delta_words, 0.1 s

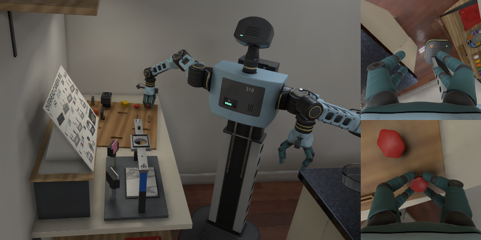R -117 949 2004, 0 100 -1, 25 1 97, 13, tips 19 -18 128, 19 11 126, -19 14 127, -19 -22 129. L 479 678 1048, 0 100 0, -89 0 46, 60, tips 19 38 131, 19 -38 131, -19 -37 131, -19 38 131. Base. Camera 978, 4 46 89, 100 -9 0

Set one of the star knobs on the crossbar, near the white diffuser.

R right 0 tipaway 0 open 44t500480503i500527505m500528505r500484502 L right 0 tipaway 0 open 1t500500500i500501500m500500500r500500500 B500500500
